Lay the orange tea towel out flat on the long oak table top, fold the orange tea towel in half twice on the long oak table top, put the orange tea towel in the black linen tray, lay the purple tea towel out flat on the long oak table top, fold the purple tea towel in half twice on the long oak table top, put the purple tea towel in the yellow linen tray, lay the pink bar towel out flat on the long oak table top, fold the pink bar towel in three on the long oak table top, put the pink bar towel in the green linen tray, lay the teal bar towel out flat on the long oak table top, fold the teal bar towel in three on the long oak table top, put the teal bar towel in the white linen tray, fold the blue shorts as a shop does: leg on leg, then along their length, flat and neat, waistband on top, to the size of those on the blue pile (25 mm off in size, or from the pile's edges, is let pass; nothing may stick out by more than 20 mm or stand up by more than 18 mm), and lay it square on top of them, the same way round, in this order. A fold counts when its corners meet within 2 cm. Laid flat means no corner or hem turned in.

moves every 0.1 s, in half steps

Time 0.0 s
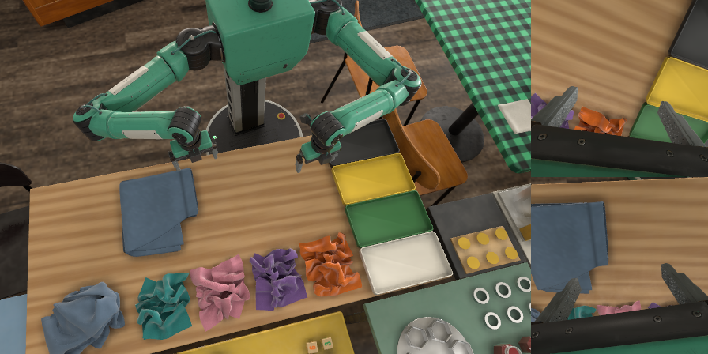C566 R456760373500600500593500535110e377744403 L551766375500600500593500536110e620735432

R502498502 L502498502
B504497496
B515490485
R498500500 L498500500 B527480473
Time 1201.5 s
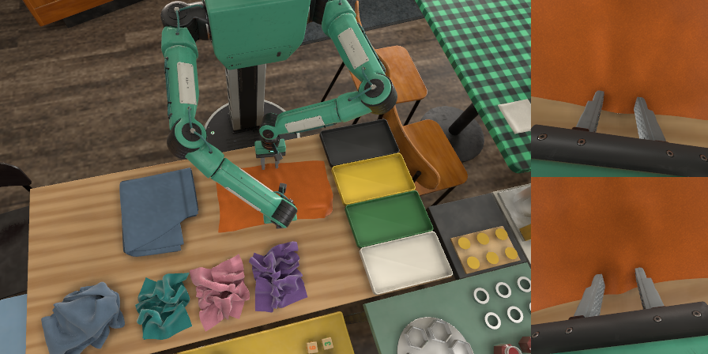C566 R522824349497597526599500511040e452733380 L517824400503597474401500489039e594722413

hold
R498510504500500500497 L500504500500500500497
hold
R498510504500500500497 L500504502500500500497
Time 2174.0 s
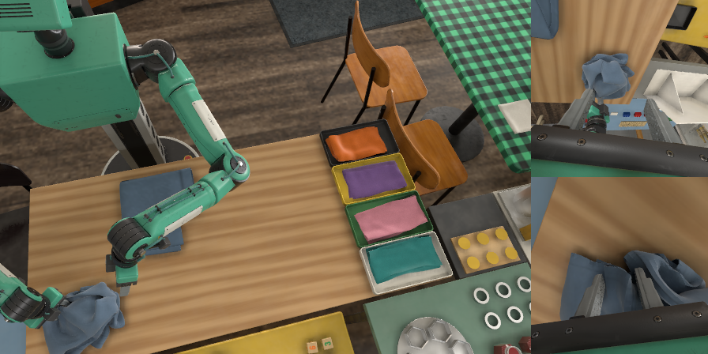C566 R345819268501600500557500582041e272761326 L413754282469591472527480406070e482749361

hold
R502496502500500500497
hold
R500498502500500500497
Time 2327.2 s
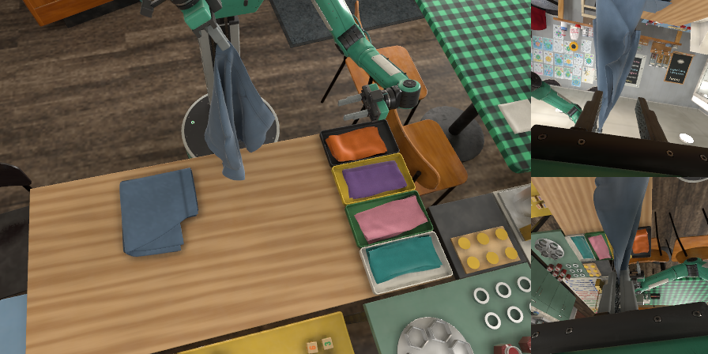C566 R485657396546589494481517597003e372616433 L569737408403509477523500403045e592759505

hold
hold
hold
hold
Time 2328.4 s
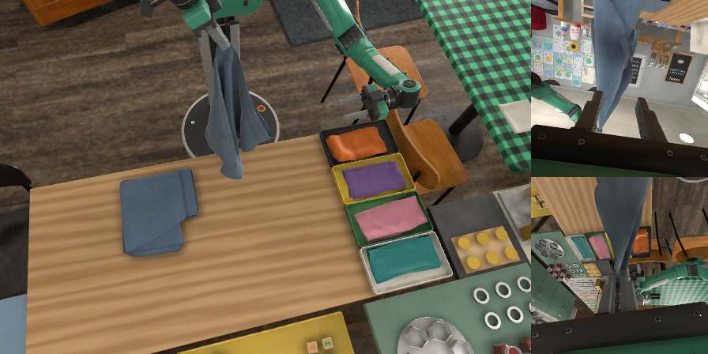C566 R485657396546589494481517597003e372616433 L569737408403509477523500403045e592759505

hold
hold
hold
hold
hold
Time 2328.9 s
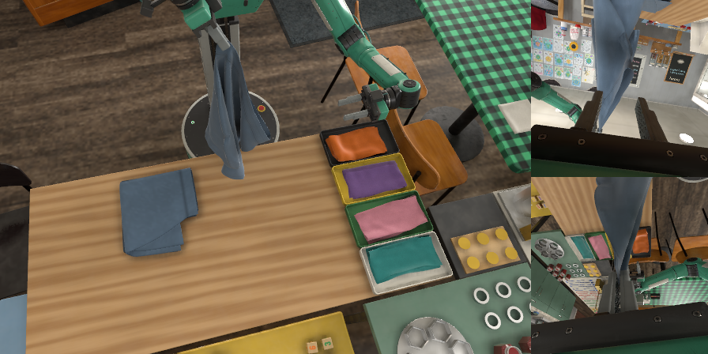C566 R485657396546589494481517597003e372616433 L569737408403509477523500403045e592759505

hold
hold
hold
hold
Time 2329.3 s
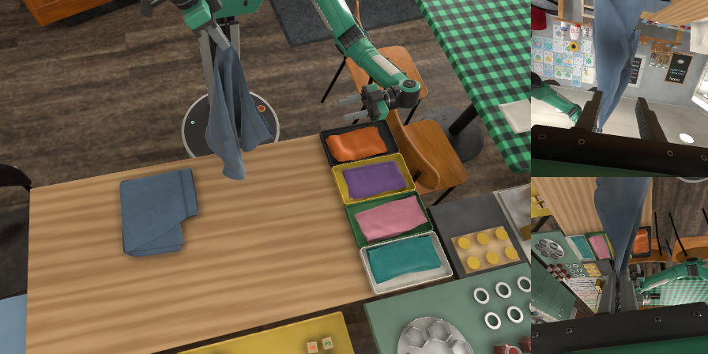C566 R485657396546589494481517597003e372616433 L569737408403509477523500403045e592759505

hold
hold
hold
hold
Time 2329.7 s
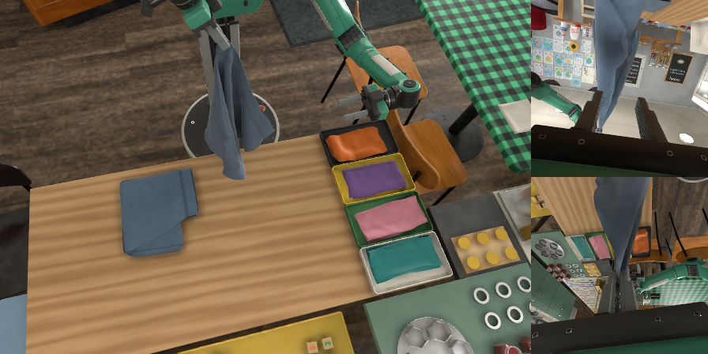C566 R485657396546589494481517597003e372616433 L569737408403509477523500403045e592759505

hold
hold
hold
hold
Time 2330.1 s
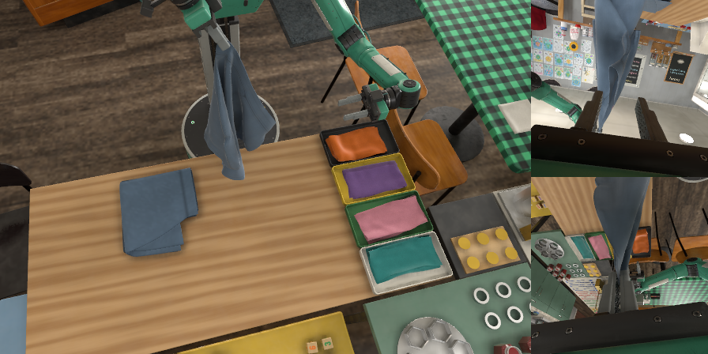C566 R485657396546589494481517597003e372616433 L569737408403509477523500403045e592759505

hold
hold
hold
hold
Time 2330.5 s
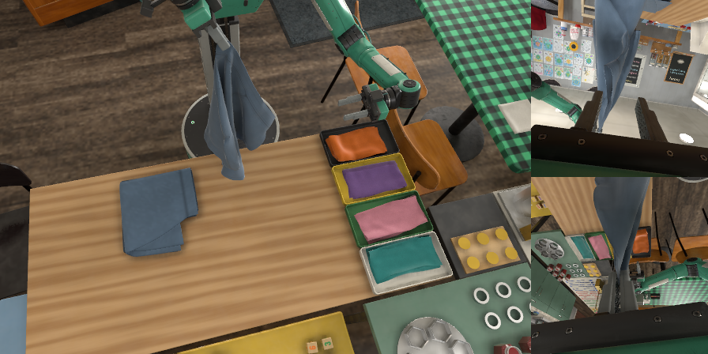C566 R485657396546589494481517597003e372616433 L569737408403509477523500403045e592759505

hold
hold
hold
hold
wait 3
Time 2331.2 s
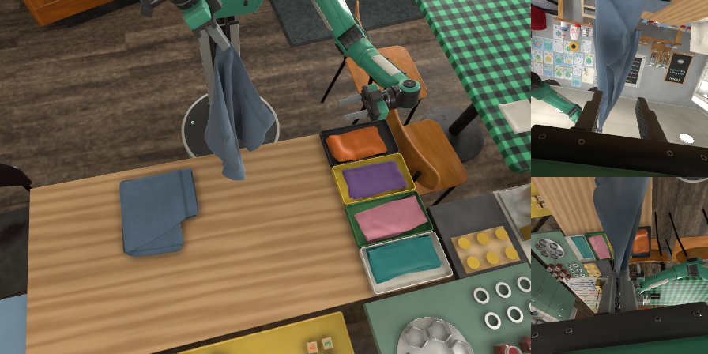C566 R485657396546589494481517597003e372616433 L569737408403509477523500403045e592759505

hold
hold
hold
hold
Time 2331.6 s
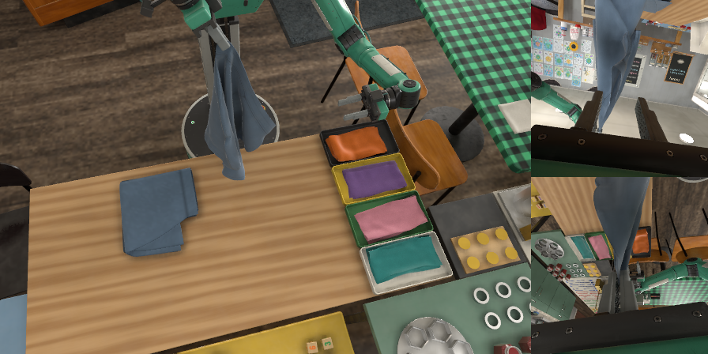C566 R485657396546589494481517597003e372616433 L569737408403509477523500403045e592759505

hold
hold
hold
hold
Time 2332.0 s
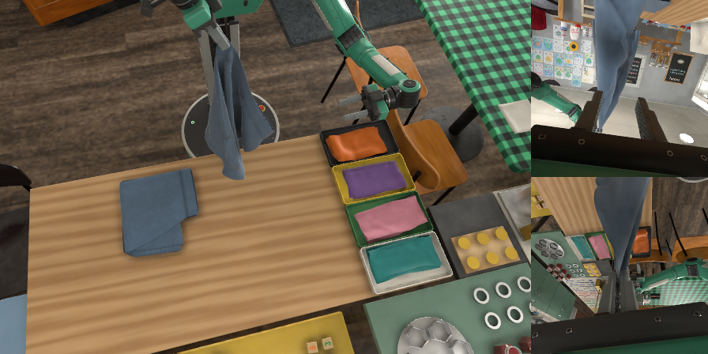C566 R485657396546589494481517597003e372616433 L569737408403509477523500403045e592759505

hold
hold
hold
hold
